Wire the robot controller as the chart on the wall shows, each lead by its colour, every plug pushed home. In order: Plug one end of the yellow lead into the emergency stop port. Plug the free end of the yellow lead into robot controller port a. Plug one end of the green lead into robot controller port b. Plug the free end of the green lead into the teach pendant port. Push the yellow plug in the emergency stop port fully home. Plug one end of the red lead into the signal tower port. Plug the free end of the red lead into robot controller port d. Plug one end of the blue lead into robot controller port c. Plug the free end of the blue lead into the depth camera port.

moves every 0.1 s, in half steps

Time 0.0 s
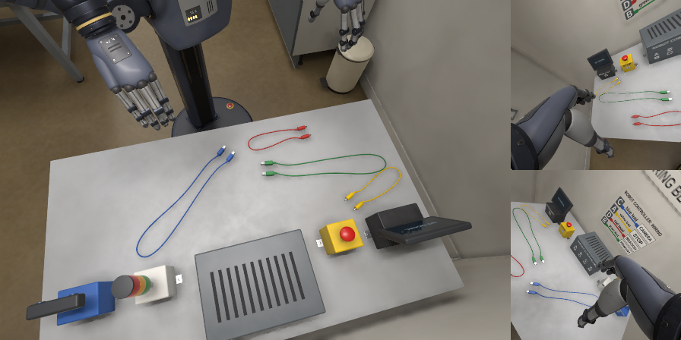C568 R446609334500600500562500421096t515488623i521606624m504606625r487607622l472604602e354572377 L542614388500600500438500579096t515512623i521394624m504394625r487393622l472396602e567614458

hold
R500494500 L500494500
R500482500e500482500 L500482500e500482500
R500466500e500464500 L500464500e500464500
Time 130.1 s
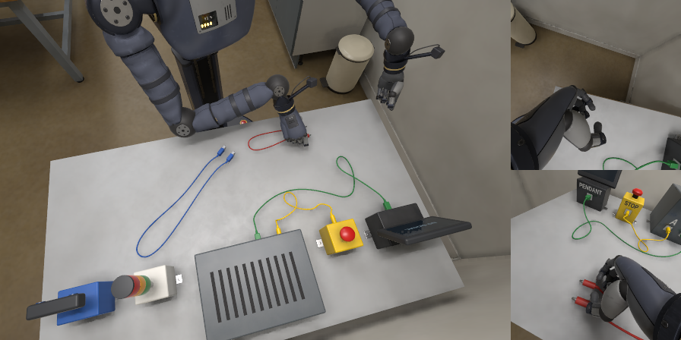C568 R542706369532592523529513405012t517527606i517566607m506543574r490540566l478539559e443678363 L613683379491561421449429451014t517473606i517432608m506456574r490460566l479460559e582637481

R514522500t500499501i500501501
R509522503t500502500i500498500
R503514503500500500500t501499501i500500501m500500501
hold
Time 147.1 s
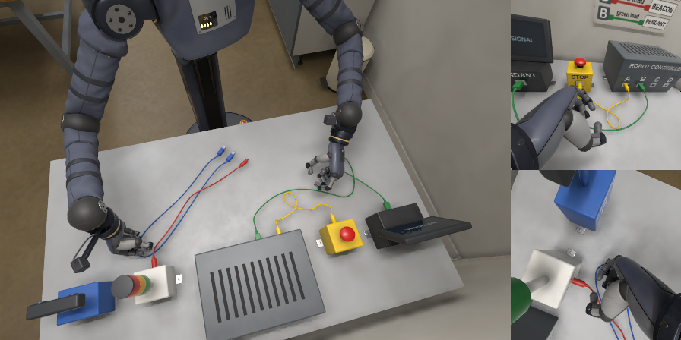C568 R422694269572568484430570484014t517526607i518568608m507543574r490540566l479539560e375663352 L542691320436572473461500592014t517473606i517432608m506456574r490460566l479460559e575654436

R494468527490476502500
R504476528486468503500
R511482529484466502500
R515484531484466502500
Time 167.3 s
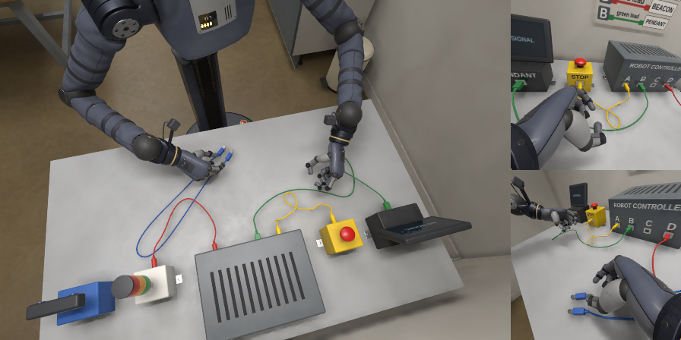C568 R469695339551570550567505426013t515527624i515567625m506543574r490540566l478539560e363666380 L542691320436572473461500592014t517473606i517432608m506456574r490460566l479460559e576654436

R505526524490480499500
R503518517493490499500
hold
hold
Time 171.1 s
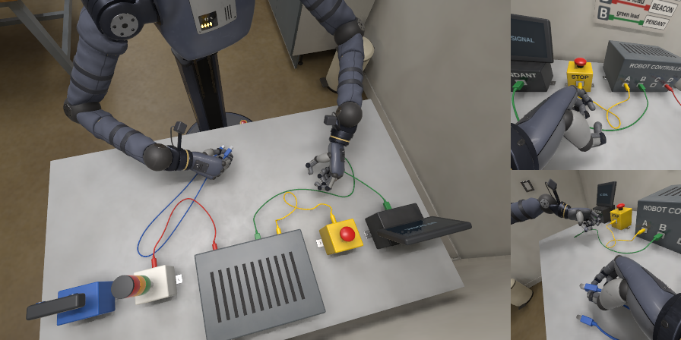C568 R476691342542565563581505441002t516534624i516558626m506544567r490541559l478541553e369667369 L542691320436572473461500592014t517473606i517432608m506456574r490460566l479460559e576654436

R497492477528526496500
R497492477527526498500
R498494476527524498500
R498496476527524495500
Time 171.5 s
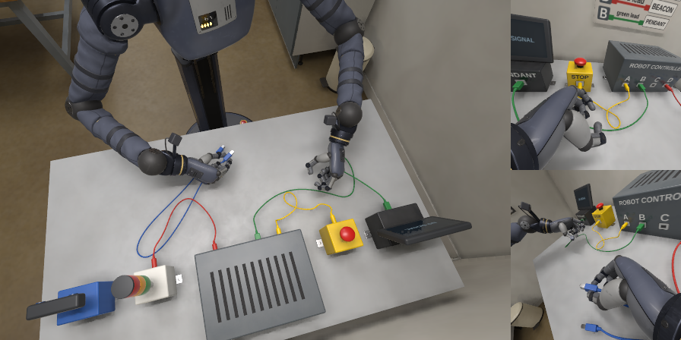C568 R476688337556550566569517429002t516534624i516558626m506544567r490541559l478541553e369668371 L542691320436572473461500592014t517473606i517432608m506456574r490460566l479460559e576654436

R498496476527524495500
R498496473527526498500e507510515
R499496475527526498500
R499498475528524496500
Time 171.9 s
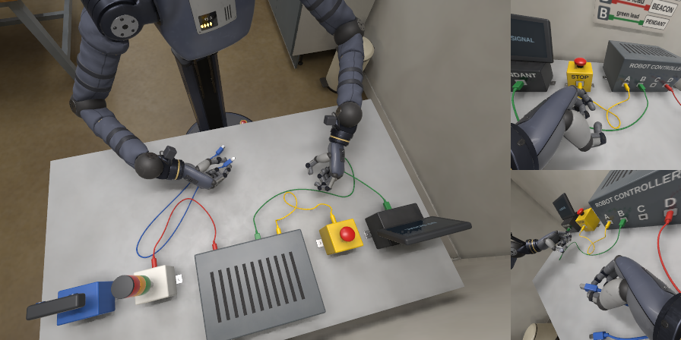C568 R476687331569536563555530422002t516534624i516558626m506544567r490541559l478541553e370670374 L542691320436572473461500592014t517473606i517432608m506456574r490460566l479460559e576654436

R499500475527524495500
R499500475525526497500
R499502475527526498500
R501502473527524498500
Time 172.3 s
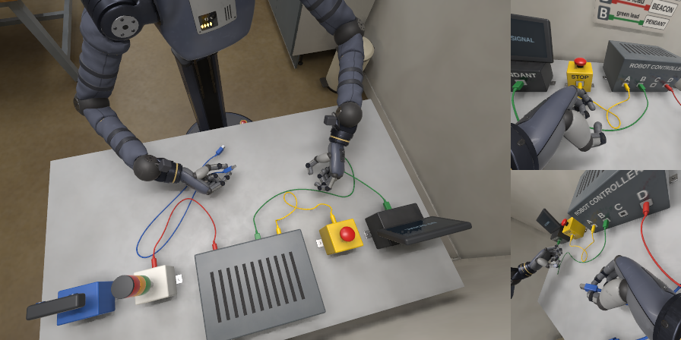C568 R476687325581522555542545421002t516534624i516558626m506544567r490541559l478541553e372672377 L542691320436572473461500592014t517473606i517432608m506456574r490460566l479460559e576654436

R499504472527524495500
R498504470527526495500
R499506472527526498500
R502504472527526498500
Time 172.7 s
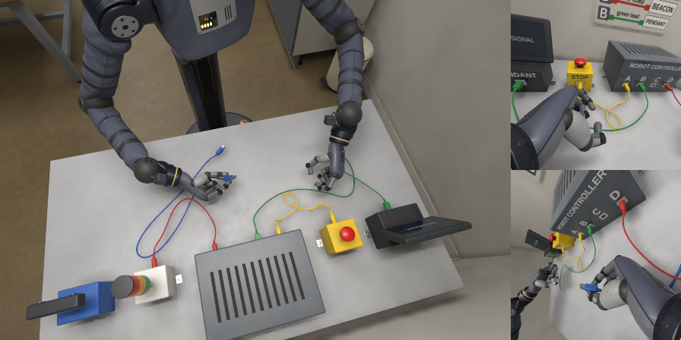C568 R476687318590510542528560425002t516534624i516558626m506544567r490541559l478541553e374674379 L542691320436572473461500592014t517473606i517432608m506456574r490460566l479460559e576654436

R502502472527524498500
R501504473527524498500
R501506473527526495500
R502506472527526495500t502506498
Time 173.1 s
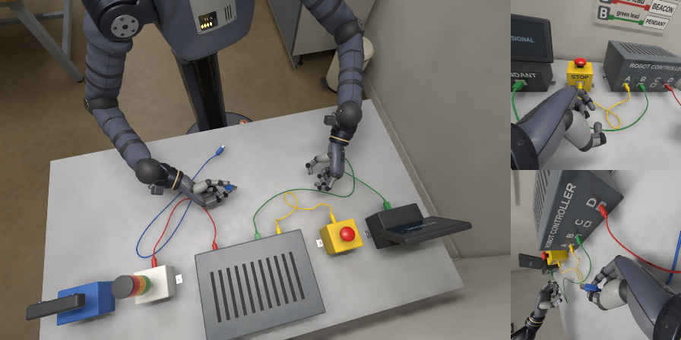C568 R477688312597500525517574434002t516534624i516558626m506544567r490541559l478541553e377676380 L542691320436572473461500592014t517473606i517432608m506456574r490460566l479460559e576654436

R502508472527524498500
R503510470527524498500
R505510472527526498500
R505510472527526495500
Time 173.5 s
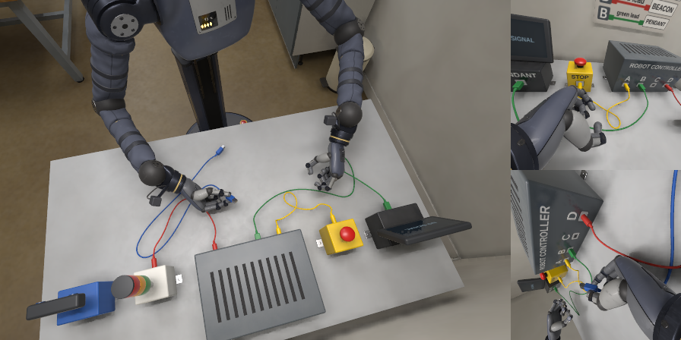C568 R478690305600495507508585448002t517534624i516558626m506544567r490541559l478541553e381678380 L542691320436572473461500592014t517473606i517432608m506456574r490460566l479460559e576654436

R504508473527526495500
R504510473527524498500
R505510472527524498500
R505512472527526498500
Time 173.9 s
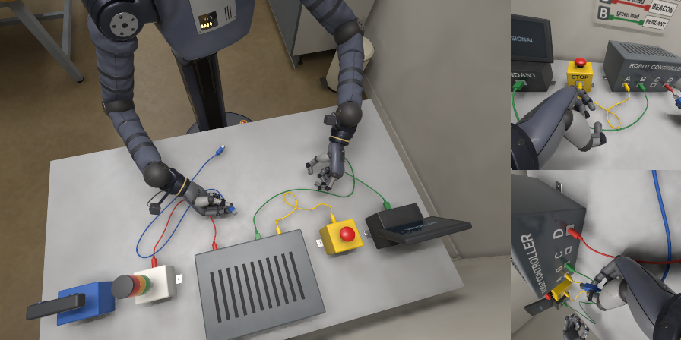C568 R479692298599493487502594465002t517534624i516558626m506544567r490541559l478541553e388681381 L542691320436572473461500592014t517473606i517432608m506456574r490460566l479460559e576654436

R506512473528526496500
R505510474528526496500t499505499
R505512474527524498500
R506512473525524497500
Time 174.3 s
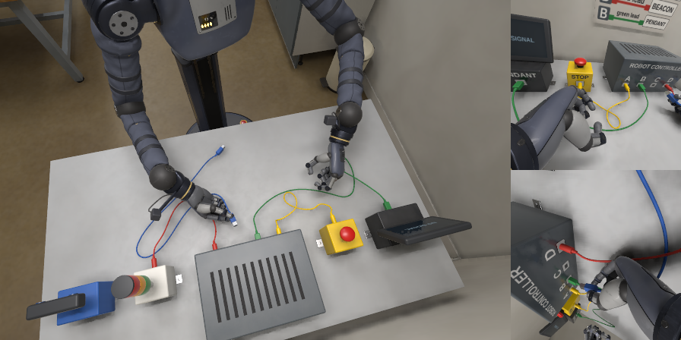C568 R480694291594496467500599485002t516534624i516558625m506544567r490541559l478541553e396684380 L542691320436572473461500592014t517473606i517432608m506456574r490460566l479460559e576654436

R509512473525526497500
R508514474525524497500
R508516472518516498500
R506514470
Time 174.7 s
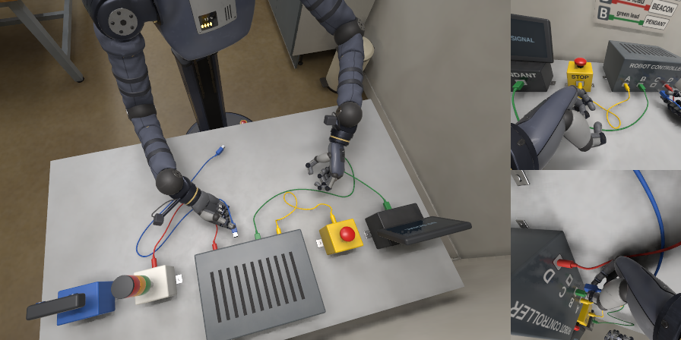C568 R481697285588500452501600502002t516533624i516558625m506544567r490541559l478541553e405685378 L542691320436572473461500592014t517473606i517432608m506456574r490460566l479460559e576654436

R502510480
hold
R499498499
R500498500
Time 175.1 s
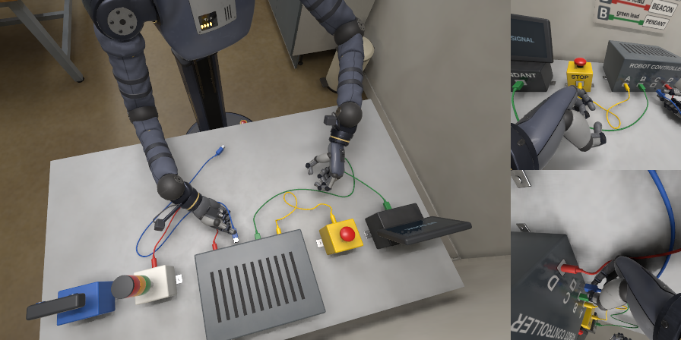C568 R481699282588500452501600503002t516533624i516558625m506544567r490541559l478541553e406685376 L542691320436572473461500592014t517473606i517432608m506456574r490460566l479460559e576654436

hold
R503500494
R504498490500502500500
R504498487
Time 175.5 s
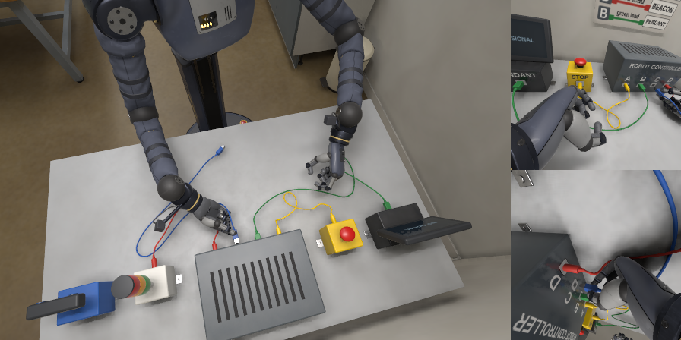C568 R482699281587500451501600503002t516533624i516558625m506544567r490541559l478541553e407685376 L542691320436572473461500592014t517473606i517432608m506456574r490460566l479460559e576654436

R505500489500502500500
R504498490
R503498491
R503498491
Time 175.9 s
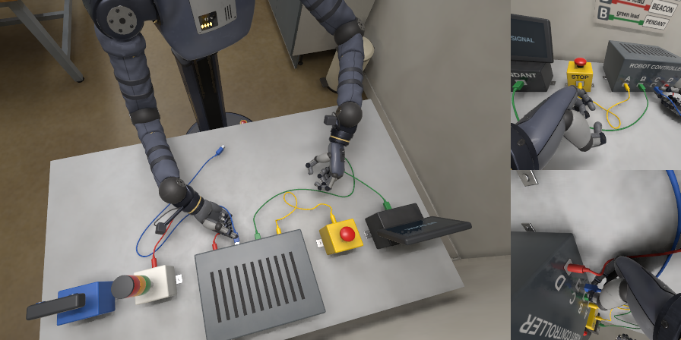C568 R483698279587500451501600503002t516533624i516558625m506544567r490541559l478541553e408685374 L542691320436572473461500592014t517473606i517432608m506456574r490460566l479460559e576654436

R503500491
R501500493
R501498493t500506498i501493498
R504498490t501508498i501492498m500501499r500501499
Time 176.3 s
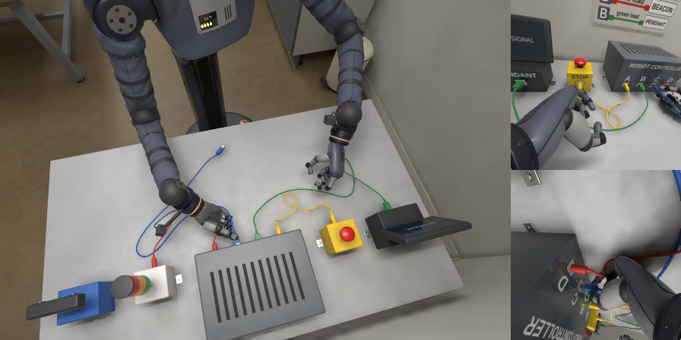C568 R483698278587501451501600503002t514534624i516558625m506544567r490541559l478541553e408684373 L542691320436572473461500592014t517473606i517432608m506456574r490460566l479460559e576654436

R505498489t501509498i501491497m500501498r500501498l500501499
R501500490t502510497i502490496m500501498l500501498
R498500493t502510497i502489496m500500498r500501498
R498500496t502511497i502489496m500500498
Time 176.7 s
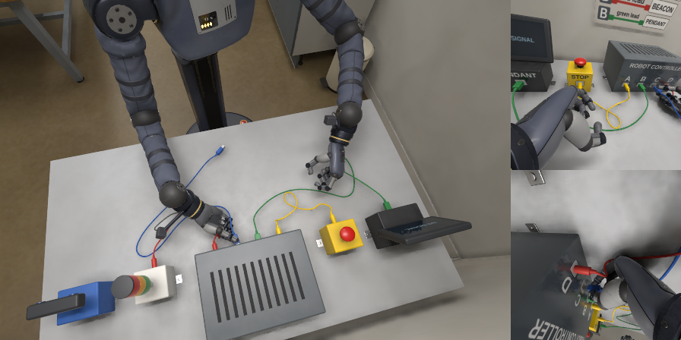C568 R483699276587501451501600503000t514537623i516555624m506545564r490542557l478542552e409684371 L542691320436572473461500592014t517473606i517432608m506456574r490460566l479460559e576654436

hold
hold
R503498497i502488496
hold
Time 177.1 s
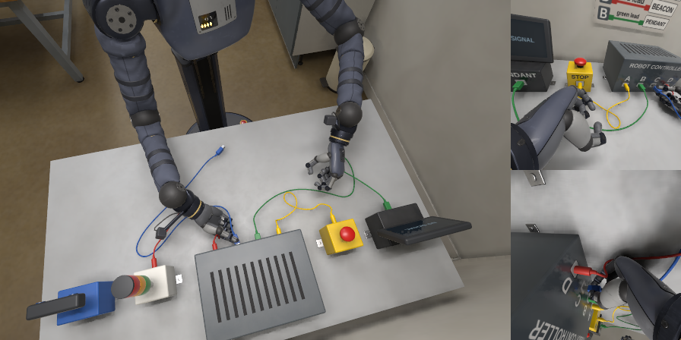C568 R483699276587501451501600503000t514537624i516555625m506545563r490543556l478542551e409684371 L542691320436572473461500592014t517473606i517432608m506456574r490460566l479460559e576654436

hold
hold
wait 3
R500498497
hold
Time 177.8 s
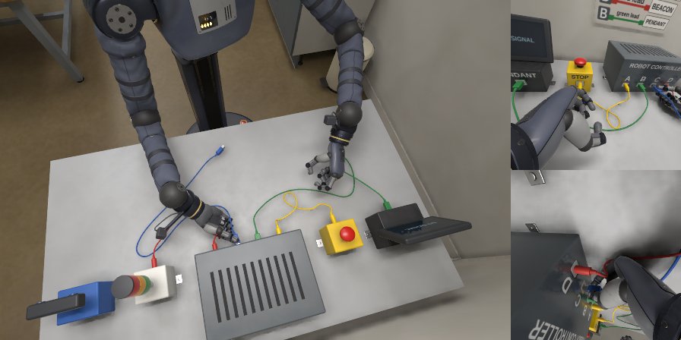C568 R483699276587501451501600503000t514536624i516556625m506545563r490543556l478542551e409684371 L542691320436572473461500592014t517473606i517432608m506456574r490460566l479460559e576654436

hold
hold
Rt503512496i502487495
hold
hold
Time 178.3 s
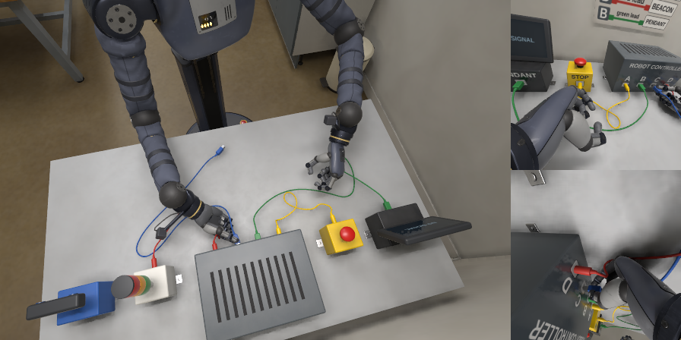C568 R483699276587501451501600503000t514537624i516556625m506545563r490543556l478542551e409684371 L542691320436572473461500592014t517473606i517432608m506456574r490460566l479460559e576654436

hold
hold
hold
hold
hold
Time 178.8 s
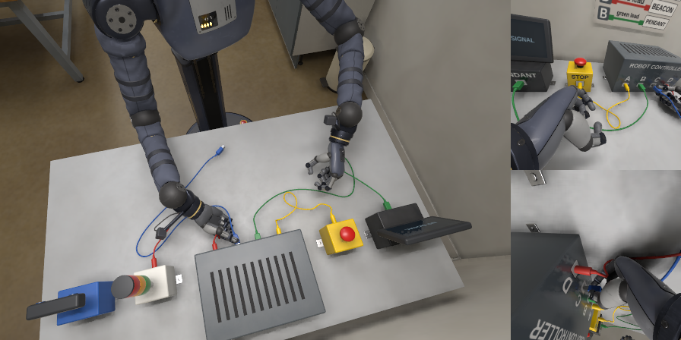C568 R483699276587501451501600503000t514537624i516556625m506545563r490543556l478542551e409684371 L542691320436572473461500592014t517473606i517432608m506456574r490460566l479460559e576654436

R497500509
R495502517
R496502516t502510497i502489496
Rt501506499i501492498
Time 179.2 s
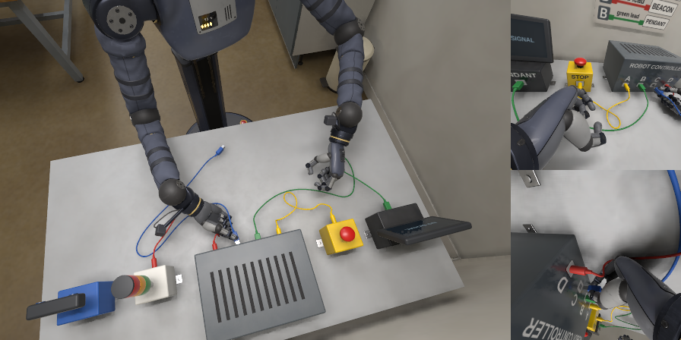C568 R483699278587500451501600502000t514536624i516556625m506545563r490543556l478542551e408685373 L542691320436572473461500592014t517473606i517432608m506456574r490460566l479460559e576654436

Rt501505499i501494498m500500501
Ri501493498m500500502r500500501l501499501
R500502500500502500500t501507498
R500502503504508498500i501492498m500500502r500499502e490498502
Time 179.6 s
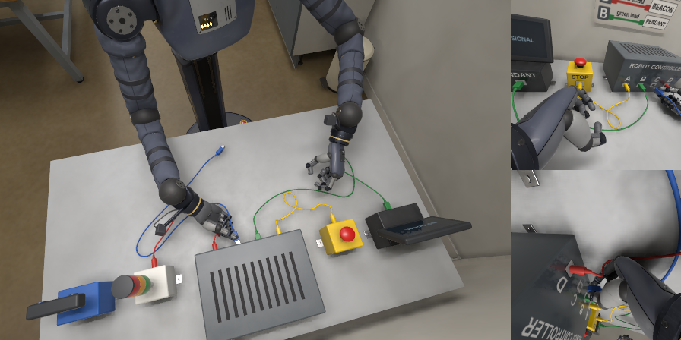C568 R483699278587500450501600503002t514534625i516557626m506545564r490542557l479541552e408685374 L542691320436572473461500592014t517473606i517432608m506456574r490460566l479460559e576654436

R500500506507516498500e487498505
R500500506508518497500
R502502504508518497500
R501502501506512497500
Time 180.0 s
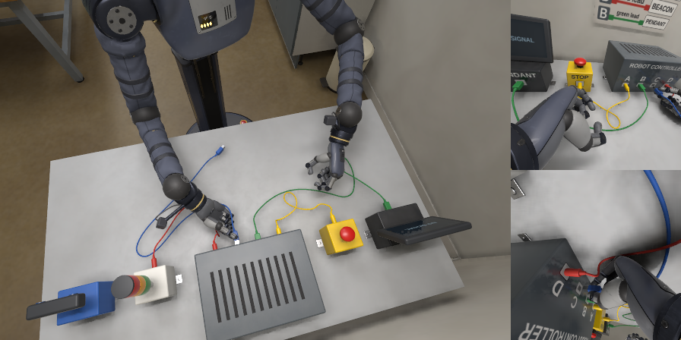C568 R482699279580502440503600508002t514534625i516557626m506545566r490542558l479541552e409685376 L542691320436572473461500592014t517473606i517432608m506456574r490460566l479460559e576654436

hold
hold
R499500501
R499498501
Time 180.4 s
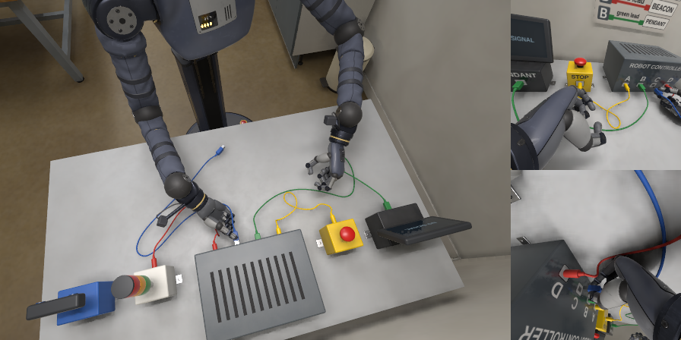C568 R482699279579502439504600509002t514534625i516557626m506545566r490542558l479541552e409685377 L542691320436572473461500592014t517473606i517432608m506456574r490460566l479460559e576654436

R500496497501498501500
R500494494503496503500
R500496492
R501498493
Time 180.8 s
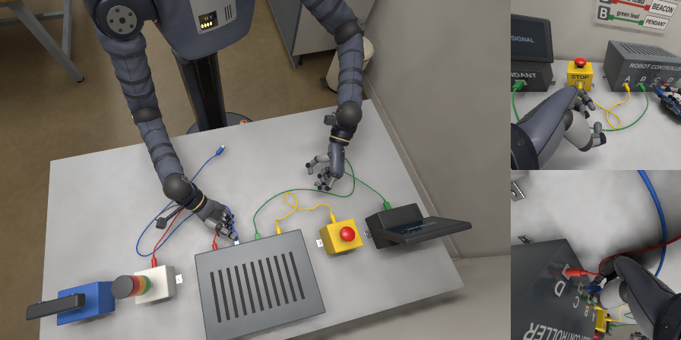C568 R482699278580504440503599510002t514534625i516557626m506545566r490542558l479541552e409685375 L542691320436572473461500592014t517473606i517432608m506456574r490460566l479460559e576654436

R503500491
R503500491
R501500493
R503498494
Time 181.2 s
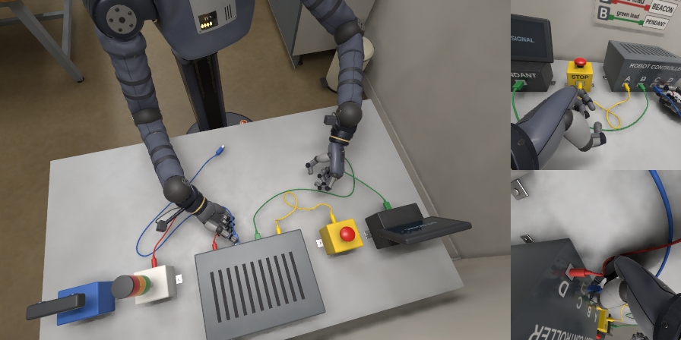C568 R483699276580504440503599510002t514534625i516557626m506545566r490542558l479541552e410684373 L542691320436572473461500592014t517473606i517432608m506456574r490460566l479460559e576654436

R504498493
R504498493
R501498493t502510498i502490497l500500501
R500500492t503511497i502488496m500500499r499501499l500501500
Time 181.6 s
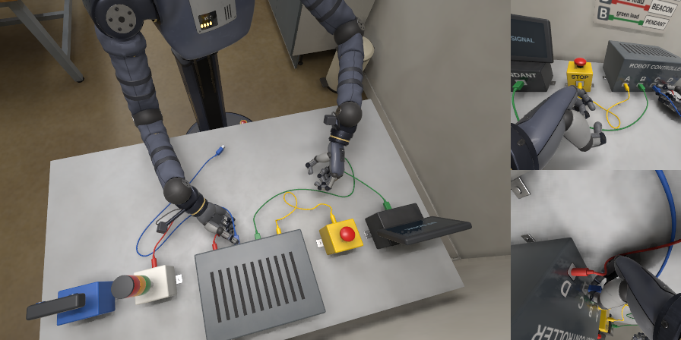C568 R483699275580504440503599510002t513534625i516557626m506545566r490542559l479541553e410684372 L542691320436572473461500592014t517473606i517432608m506456574r490460566l479460559e576654436

Rt503512497i502487496m500500498r499501498l500501499
R503500494t503514496i502485495
Rt503515495i503484494m500500498
Rt503516495r500501499l500500499
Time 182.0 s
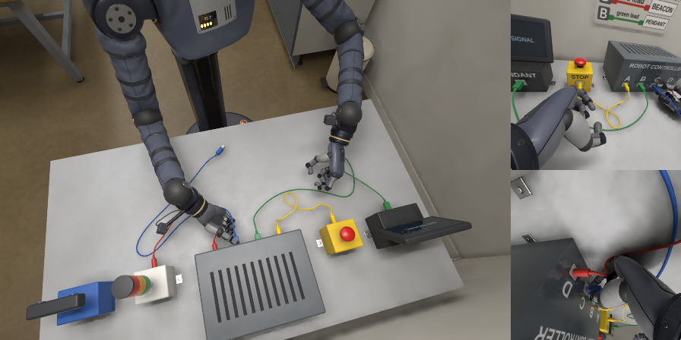C568 R483699274580504440503599510001t513534625i516557626m506545564r490542557l478542552e411684372 L542691320436572473461500592014t517473606i517432608m506456574r490460566l479460559e576654436

R501498496i503484494
hold
hold
R500500497t503510497i501490496m500500502r500499501l500499501
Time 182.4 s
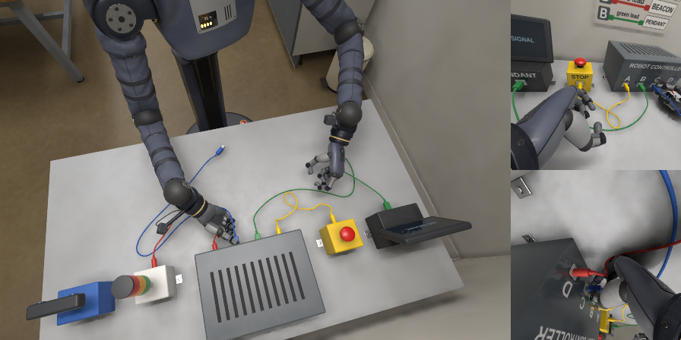C568 R483699274580504440503599510001t513535625i517557626m506545563r490543556l478542551e411684372 L542691320436572473461500592014t517473606i517432608m506456574r490460566l479460559e576654436

R501500499t502501499i499500498m500500504r500499504l500499503
Rt502495500i499507499m500497508r500498505l501497506
R499500501t502494500i499508499m500499508l501498507
R495500514496494502500t502494500i499508500r500497504
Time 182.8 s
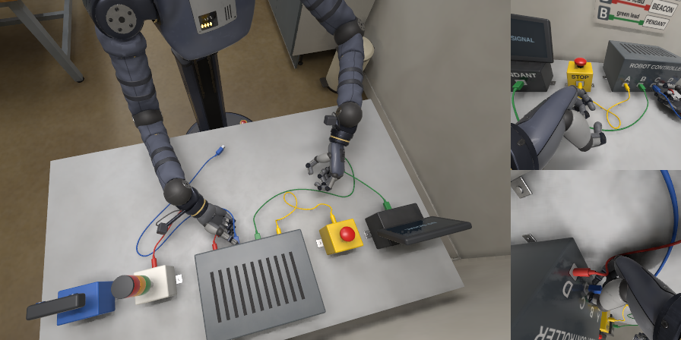C568 R483699275580504440503599510008t515530625i516563625m507543572r490541561l478539557e411684372 L542691320436572473461500592014t517473606i517432608m506456574r490460566l479460559e576654436

R492498526489488503500t500497500i499503500m500501503r500498504
R492498531486486503500m500500502e462500517
R492498531487486505500t500501500
R495498520492490503500r500501501l501500501
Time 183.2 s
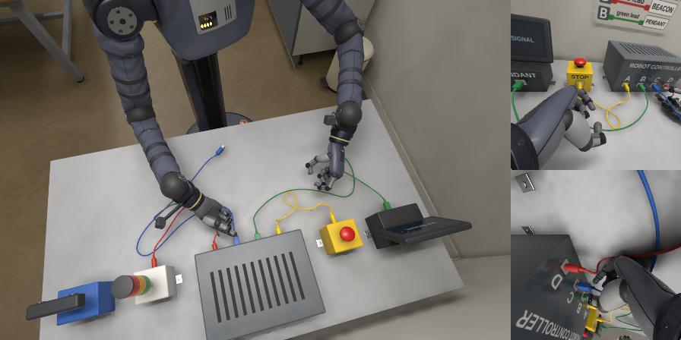C568 R482698281586501448499600501011t515528624i515565625m507543574r490539565l479539559e404684375 L542691320436572473461500592014t517473606i517432608m506456574r490460566l479460559e576654436

R499500507497496500500r500501501
hold
hold
Rt500504500i500497500
R501500501t500505500i501496500
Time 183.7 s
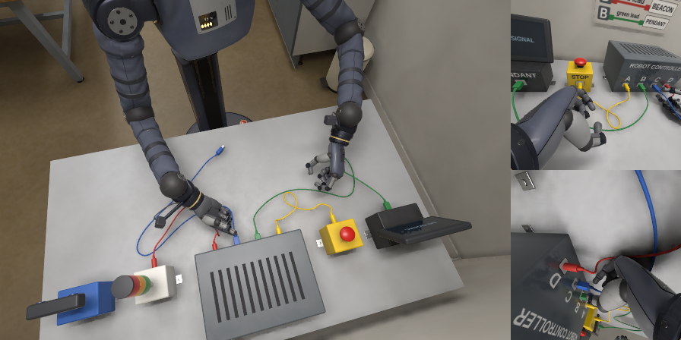C568 R482698281586500449500600500010t515530624i515565625m507543574r490540566l479539560e403684376 L542691320436572473461500592014t517473606i517432608m506456574r490460566l479460559e576654436

Rt500505500
Rt500505500i501496500
R500500500t500504500i500496500
R499500499t500504500i500496500
